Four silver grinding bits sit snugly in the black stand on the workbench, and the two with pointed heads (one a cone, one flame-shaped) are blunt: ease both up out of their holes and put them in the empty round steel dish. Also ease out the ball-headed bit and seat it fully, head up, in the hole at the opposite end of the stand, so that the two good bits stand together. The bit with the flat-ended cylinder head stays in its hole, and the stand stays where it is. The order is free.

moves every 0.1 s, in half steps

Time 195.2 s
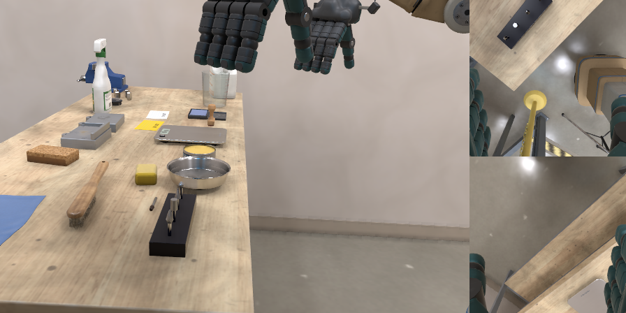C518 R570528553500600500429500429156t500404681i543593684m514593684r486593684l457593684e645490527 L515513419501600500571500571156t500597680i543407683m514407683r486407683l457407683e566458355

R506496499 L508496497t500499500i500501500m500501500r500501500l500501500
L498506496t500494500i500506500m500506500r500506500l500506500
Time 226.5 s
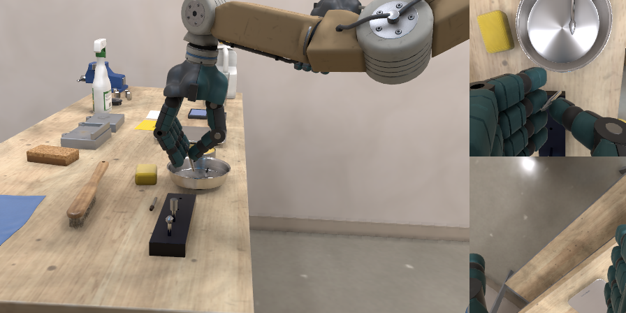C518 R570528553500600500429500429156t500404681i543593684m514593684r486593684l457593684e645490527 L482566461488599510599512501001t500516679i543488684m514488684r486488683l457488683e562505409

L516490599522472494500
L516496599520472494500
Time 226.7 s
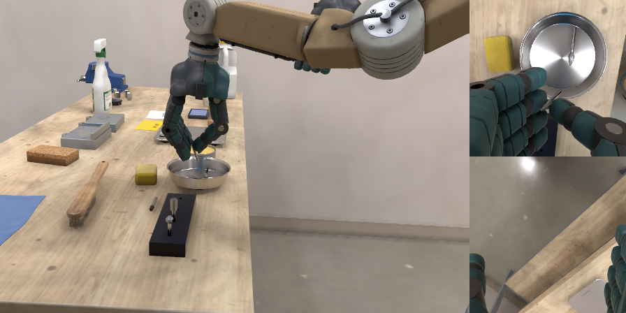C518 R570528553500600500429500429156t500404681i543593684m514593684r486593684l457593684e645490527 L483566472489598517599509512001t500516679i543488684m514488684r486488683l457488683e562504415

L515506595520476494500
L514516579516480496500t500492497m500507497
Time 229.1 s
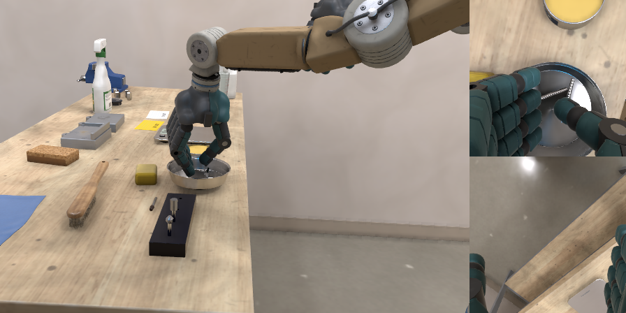C518 R570528553500600500429500429156t500404681i543593684m514593684r486593684l457593684e645490527 L483581487490596525597503526018t500523679i543479684m514479684r486479684l457479684e563502430

Lt500503501m500497500
L510488497t500501501
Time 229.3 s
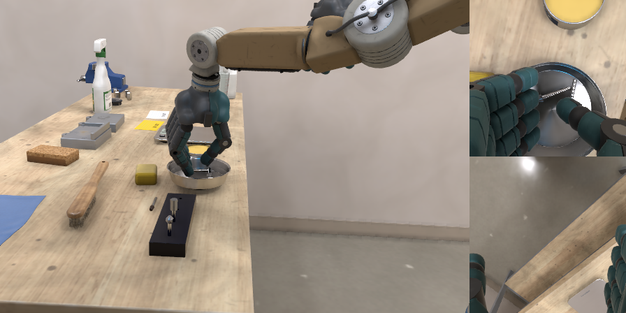C518 R570528553500600500429500429156t500404681i543593684m514593684r486593684l457593684e645490527 L483581487490596525597503526021t500525680i543478684m514478684r486478684l457478684e563502430

L508468497
L508446495
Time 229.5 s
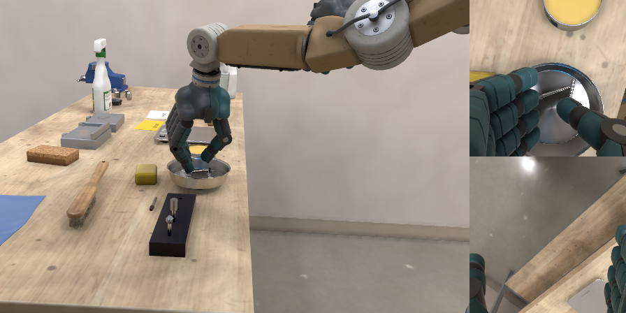C518 R570528553500600500429500429156t500404681i543593684m514593684r486593684l457593684e645490527 L483577488490596525597503526021t500525680i543478684m514478684r486478684l457478684e563502429

L509426491
L513420487
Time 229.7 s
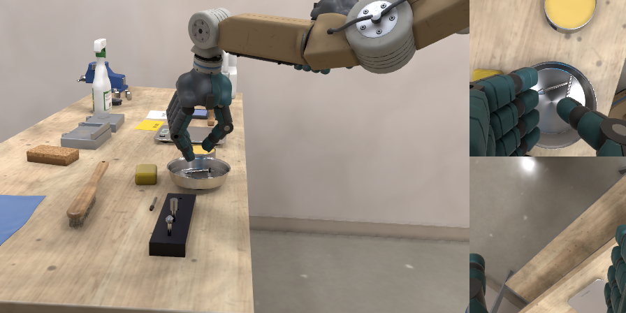C518 R570528553500600500429500429156t500404681i543593684m514593684r486593684l457593684e645490527 L484571487489596525596504526021t500525680i543478684m514478684r486478684l457478684e563503426

L512418483
L514426481
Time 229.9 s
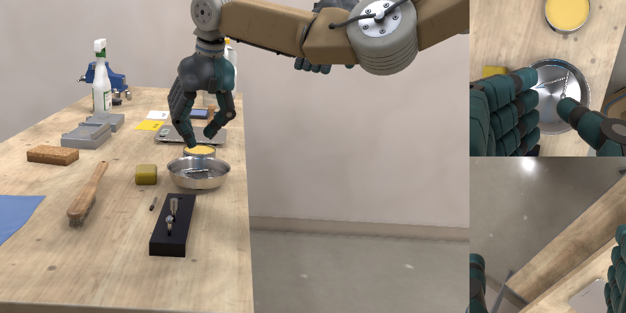C518 R570528553500600500429500429156t500404681i543593684m514593684r486593684l457593684e645490527 L485561485489596525596504526021t500525680i543478684m514478684r486478684l457478684e562504422

L510436481
L510452483
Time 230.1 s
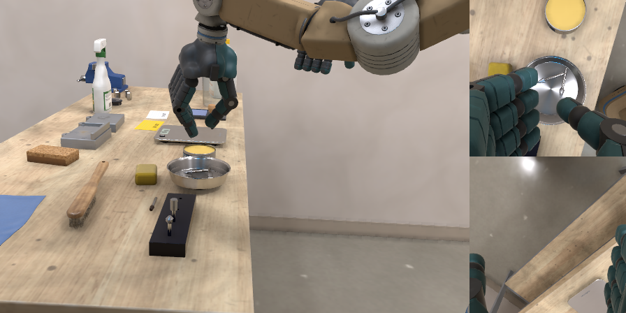C518 R570528553500600500429500429156t500404681i543593684m514593684r486593684l457593684e645490527 L485555483489596525596504526021t500525680i543478684m514478684r486478684l457478684e561503418

L507472489
hold
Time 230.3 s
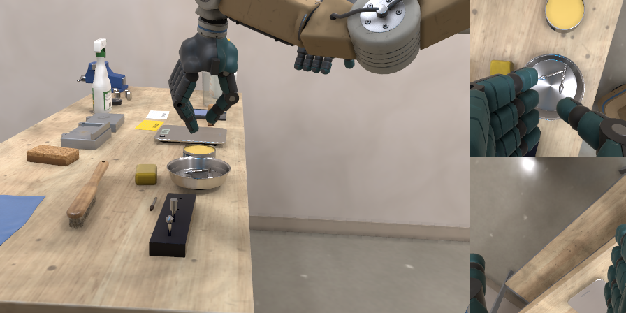C518 R570528553500600500429500429156t500404681i543593684m514593684r486593684l457593684e645490527 L486553482490596525596504526021t500525680i543478684m514478684r486478684l457478684e561502417

L504494500500500500500
hold
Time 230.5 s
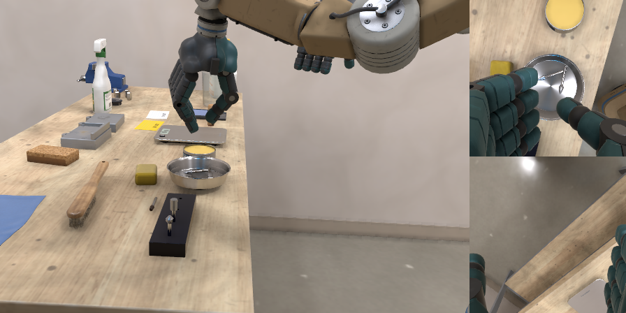C518 R570528553500600500429500429156t500404681i543593684m514593684r486593684l457593684e645490527 L486553482490596525596504526021t500525680i543478684m514478684r486478684l457478684e561502417

hold
hold
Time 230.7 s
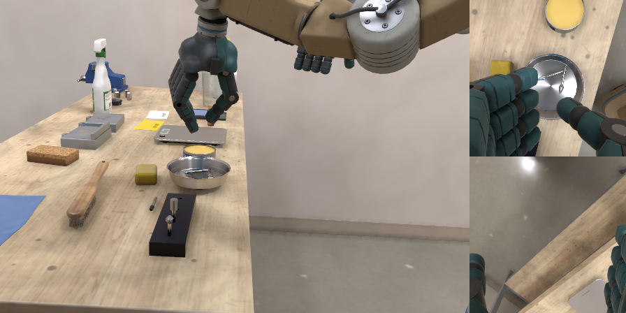C518 R570528553500600500429500429156t500404681i543593684m514593684r486593684l457593684e645490527 L486553482490596525596504526021t500525680i543478684m514478684r486478684l457478684e561502417

hold
hold
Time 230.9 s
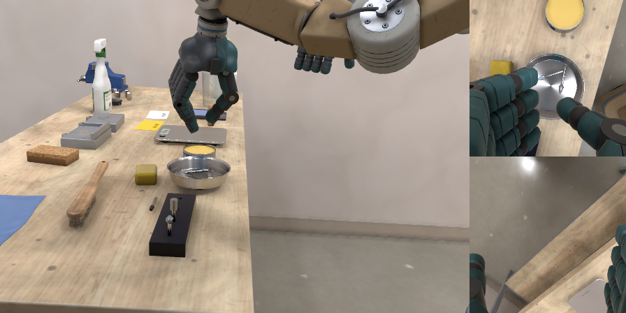C518 R570528553500600500429500429156t500404681i543593684m514593684r486593684l457593684e645490527 L486553482490596525596504526021t500525680i543478684m514478684r486478684l457478684e561502417

hold
hold
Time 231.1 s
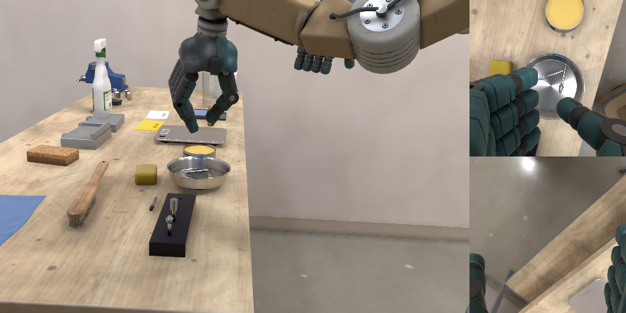C518 R570528553500600500429500429156t500404681i543593684m514593684r486593684l457593684e645490527 L486553482490596525596504526021t500525680i543478684m514478684r486478684l457478684e561502417

done
